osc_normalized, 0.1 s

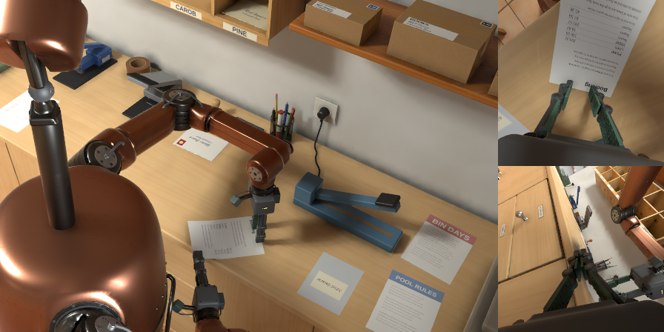R 306 175 15, 1 100 0, 13 0 99, 1. L 496 242 23, 0 0 -100, 1 100 0, 40. Camera 196 -804 1348, 17 69 -70, 98 -20 5

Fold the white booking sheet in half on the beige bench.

[0.009, -0.001, 0.039, 0.001, 0.113, -0.001, 1.00, 0.000, 0.000, 0.000, 0.000, 0.000, 0.000, 0.41]
